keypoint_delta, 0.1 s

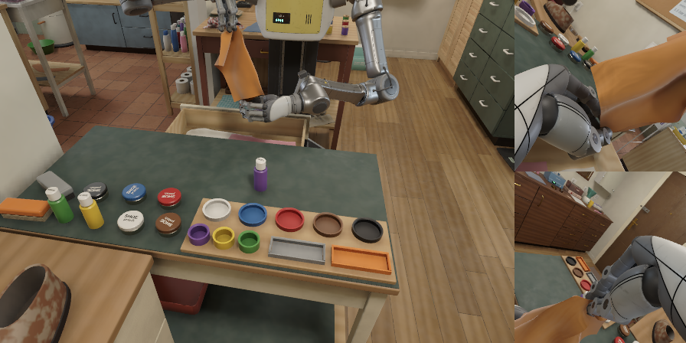R -73 254 940, 18 94 -29, 49 -34 -80, 0, tips 17 42 135, 26 54 136, 10 56 137, -11 51 132. L -39 493 956, -92 8 39, 39 0 92, 1, tips 18 -46 132, 24 -62 134, 6 -63 134, -11 -63 131. Base. Camera 1376, 0 63 78, 100 0 0

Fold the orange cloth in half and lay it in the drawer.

R500500500t505536483i494481491m496488494 L500500500503500506497500494t499504501i500499500m500499500r500503500 B500500500
